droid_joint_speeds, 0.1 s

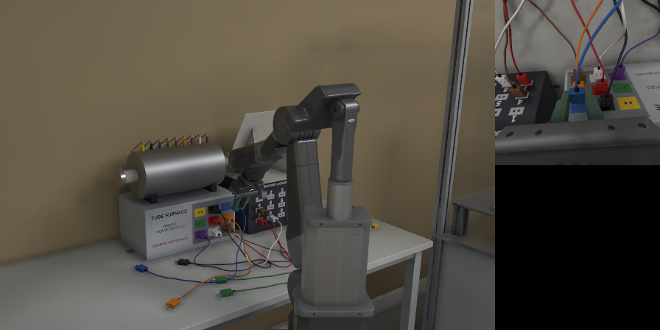R joints -26 23 86 7 41 -13, 578 202 156, 41 29 -87, -58 82 0, 24. Torso joints 330. Base. Camera -1227 218 781, 97 -2 -25, -2 -100 1

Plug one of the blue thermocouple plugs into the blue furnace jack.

[-0.02, 0.12, -0.12, -0.02, 0.00, 0.04, 1.00, 0.000, 0.000, 0.000, 0.00]
